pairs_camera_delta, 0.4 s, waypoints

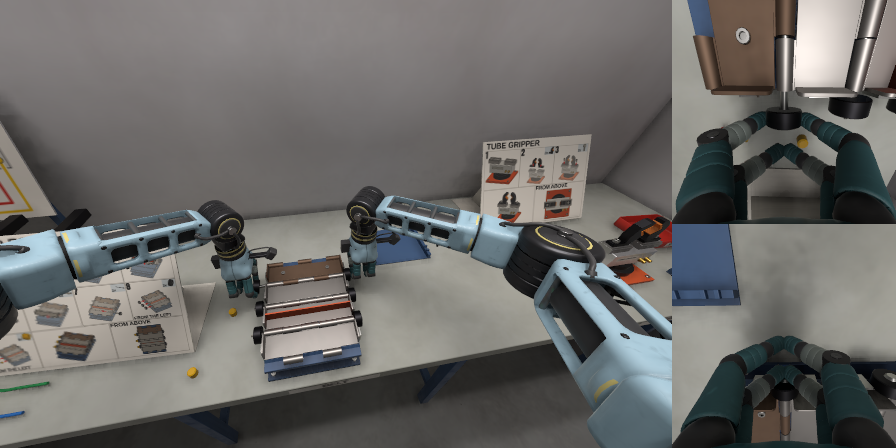R 64 129 652, 0 75 66, 16 65 -74, 0, tips 19 -5 130, 19 6 131, -19 6 130, -19 -5 131. L -226 162 614, 0 76 65, 17 64 -75, 29, tips 18 22 130, 19 -23 131, -19 -6 126, -19 6 126. Base. Camera 588, 0 -75 -66

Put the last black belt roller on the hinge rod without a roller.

R: position x=-1 y=+0 z=+0 rotation rx=+0.0 ry=-0.1 rz=+0.0 thumb thumb_x=+0 thumb_y=+7 thumb_z=-3 index index_x=+0 index_y=-12 index_z=-6 middle middle_x=+0 middle_y=-12 middle_z=-6 ring ring_x=+0 ring_y=+12 ring_z=-6 | L: position x=+11 y=-1 z=+2 rotation rx=+0.1 ry=+0.1 rz=-0.1 grip=-15 thumb thumb_x=+0 thumb_y=-14 thumb_z=-5 index index_x=-1 index_y=+24 index_z=-9 middle middle_x=+0 middle_y=+5 middle_z=-3 ring ring_x=+0 ring_y=-5 ring_z=-2 | base forward=+0 left=+0 turn_left=+0.0
